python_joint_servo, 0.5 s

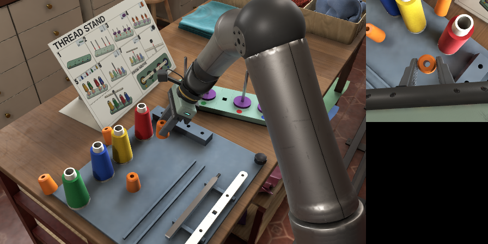R joints 22 36 -15 103 56 51 61, 554 -203 91, 38 37 -85, 71 -71 0, 33. Torso joints 480. Base. Camera 103 335 762, 42 -60 -68, -81 -59 1
arm.servo_j([0.385, 0.620, -0.266, 1.801, 0.974, 0.893, 1.063])
arm.gripper.move(0.033)
torso.move(0.480)
base.move(0.000, 0.000, 0.000)

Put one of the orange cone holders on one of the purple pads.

arm.servo_j([0.492, 0.586, -0.329, 1.719, 0.882, 1.059, 1.058])
arm.gripper.move(0.000)
